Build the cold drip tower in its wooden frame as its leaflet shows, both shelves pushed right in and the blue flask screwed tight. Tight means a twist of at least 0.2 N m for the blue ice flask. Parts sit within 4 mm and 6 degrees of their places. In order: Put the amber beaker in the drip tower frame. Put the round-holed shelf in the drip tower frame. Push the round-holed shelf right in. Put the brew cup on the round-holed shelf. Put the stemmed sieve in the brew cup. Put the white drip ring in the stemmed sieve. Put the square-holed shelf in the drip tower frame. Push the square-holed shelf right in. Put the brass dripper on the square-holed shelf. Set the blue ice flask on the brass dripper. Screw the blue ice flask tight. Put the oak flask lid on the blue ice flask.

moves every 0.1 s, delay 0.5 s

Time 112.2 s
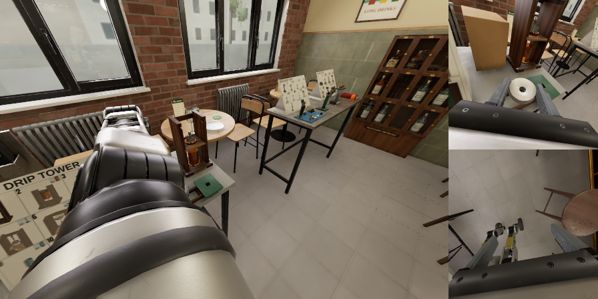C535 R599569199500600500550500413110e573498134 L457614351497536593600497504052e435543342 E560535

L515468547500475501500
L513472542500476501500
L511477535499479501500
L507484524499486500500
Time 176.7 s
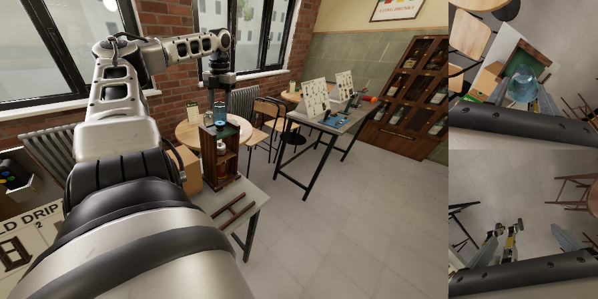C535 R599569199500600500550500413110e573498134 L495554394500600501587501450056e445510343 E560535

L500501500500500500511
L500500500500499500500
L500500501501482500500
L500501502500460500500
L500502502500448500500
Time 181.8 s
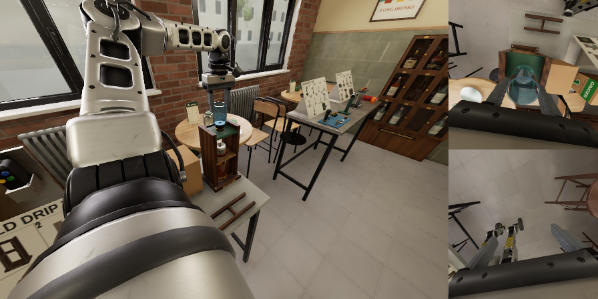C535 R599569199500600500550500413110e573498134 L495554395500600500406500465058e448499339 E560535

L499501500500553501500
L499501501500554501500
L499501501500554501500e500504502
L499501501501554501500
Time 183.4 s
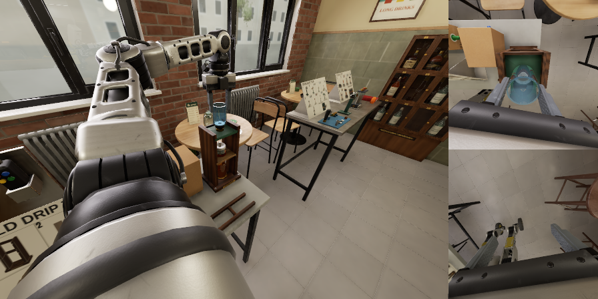C535 R599569199500600500550500413110e573498134 L495555394500600499595501532058e446512344 E560535

hold
L500500501501500500500
hold
L500500501501500500514
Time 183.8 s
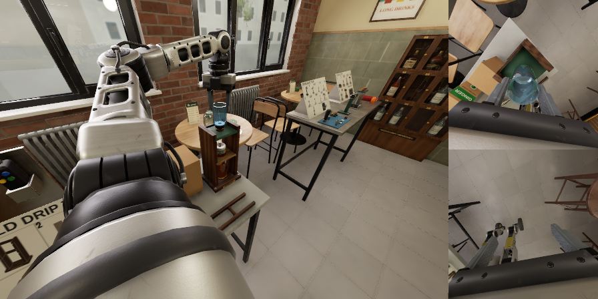C535 R599569199500600500550500413110e573499134 L495555394500600499590500457058e445514345 E560535

L500500501501500500509
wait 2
L501500500500496500500
L501500500500476500500
L500500500500456500500e501493498
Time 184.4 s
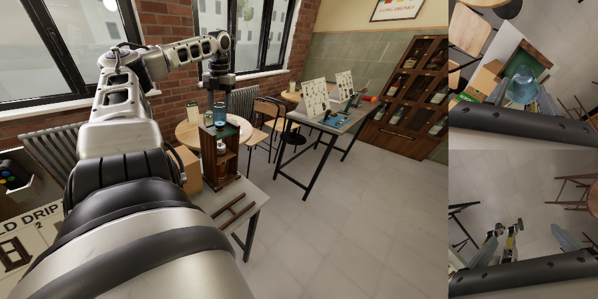C535 R599569199500600500550500413110e573498134 L495555394500600500589500455070e445515345 E560535

L500500500500448500500
L500499500500446500500
L500500500500445500500
L500500500500445500500
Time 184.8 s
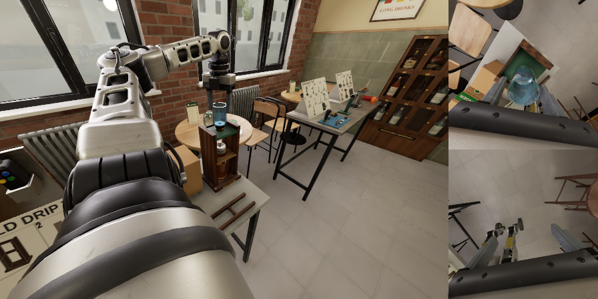C535 R599569199500600500550500413110e573498134 L495555395500600500590500457067e445514344 E560535

L500500500500446500500
L500500500500446500500
L500500500500446500500
L500500500500446500500e501492497
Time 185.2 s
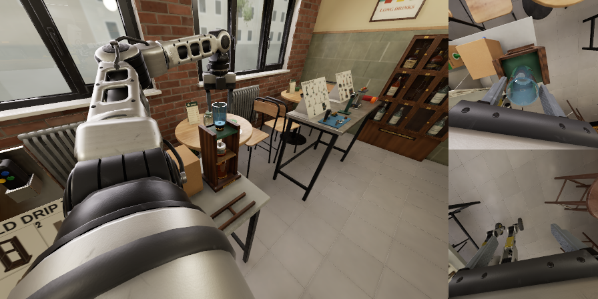C535 R599569199500600500550500413110e573498134 L495554395500600500596500529067e445512344 E560535

L500500500500446500500
L500500500500446500500
L500500500500446500500
L499500500500445500500
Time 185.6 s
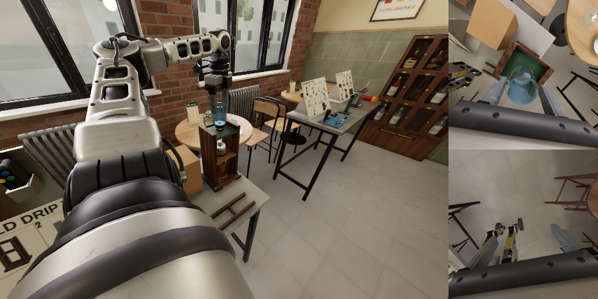C535 R599569199500600500550500413110e573498133 L495555395500600500534500594067e446510343 E560535

L500500500500445500500e502490496
L500500500500446500500
L500500499500446500500
L500500499500446500500e503490496
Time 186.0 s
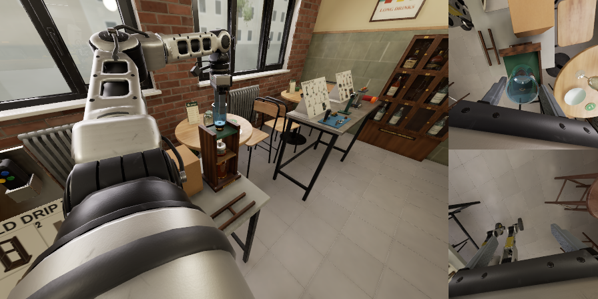C535 R599569199500600500550500413110e573498134 L495554395500600500463500593067e446507342 E560535

L500500500500446500500
L500500500500446500500
L500500500500446500500e505488495
L500500500501446500500
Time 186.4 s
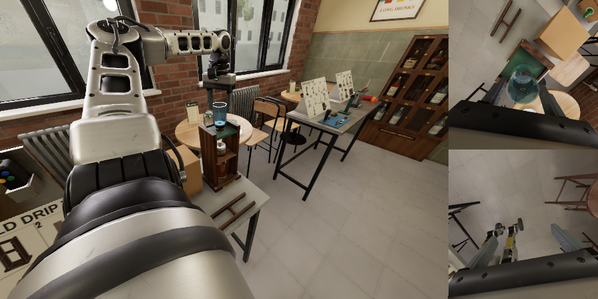C535 R599569199500600500550500413110e573498134 L495555395500600500403500525067e447502341 E560535

L500500500501446500500
L500500500500446499500e508487494
L500499500500446499500
L500499500500446500500
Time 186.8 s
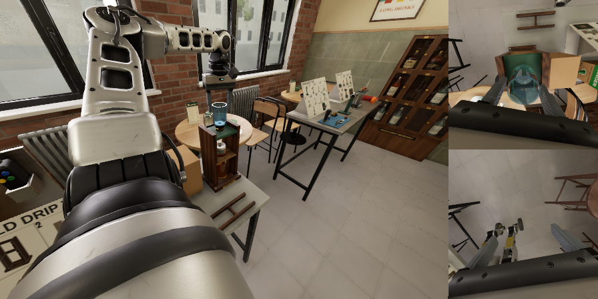C535 R599569199500600500550500413110e573498134 L495555394499600500411499455067e449499339 E560535

L500500500500446500500
L500500501500449500500
L500500500500468500500
hold
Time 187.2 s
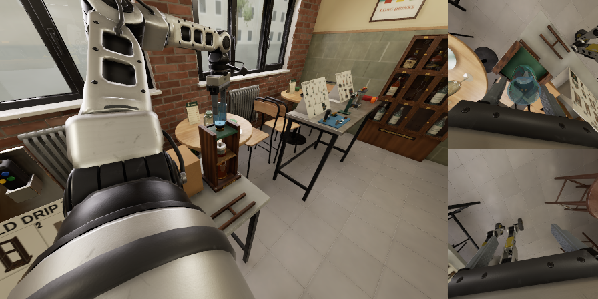C535 R599569199500600500550500413110e573498133 L495555395500600500483500401067e453492336 E560535

hold
L500500500500500500488
hold
hold
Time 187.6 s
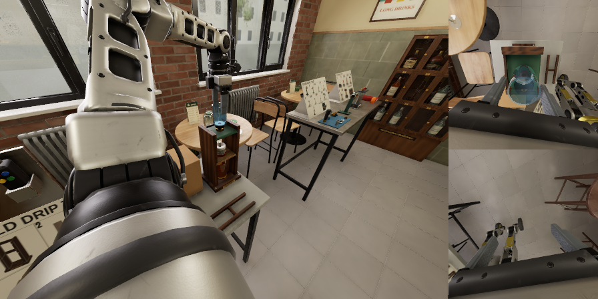C535 R599569199500600500550500413110e573498133 L495555395500600500551500414067e456489335 E560535

hold
L500500500500501500496
hold
hold
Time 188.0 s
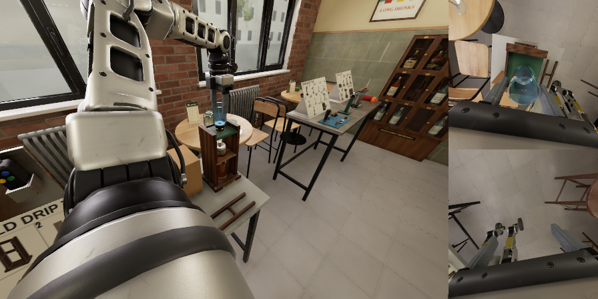C535 R599569199500600500550500413110e573498134 L495555394500600500559500419057e456488335 E560535

L500500500500523500500e498502501
L500501501500545500500
L500500500500553500500
L499500500500553500500
L499500501500553500500e491511505
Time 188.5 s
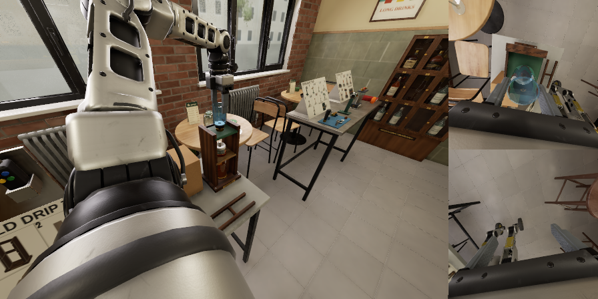C535 R599569199500600500550500413110e573498134 L495555394500600500559500419058e456488335 E560535

L500500501500554500500
L500500501500554500500
L500501501500554500500
L500500500500553500500e495510503
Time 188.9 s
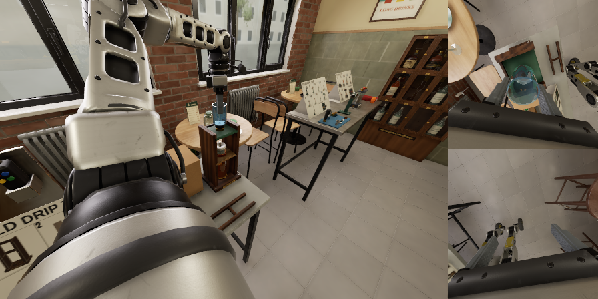C535 R599569199500600500550500413110e573498133 L495555394500600500488500401058e452493337 E560535

L500500500500553500500
L500501500500554500500
L499501500500554500500
L499501500500554500500e497507503
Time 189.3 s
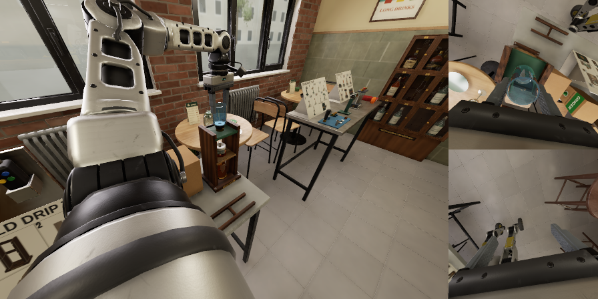C535 R599569199500600500550500413110e573499133 L495555395500600500419500441058e449499339 E560535

L499501501500554501500
L499501501501553501500
L499501501501553501500
L499501501501554501500
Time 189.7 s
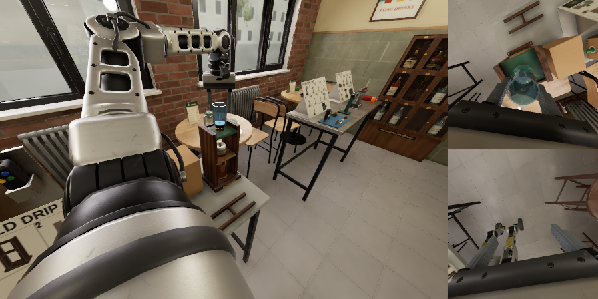C535 R599569199500600500550500413110e573498134 L495555395500600500402500519058e447503341 E560535

L499501501501554501500
L499501501501554501500
L499501501501554501500e500503501
L499501502501553501500
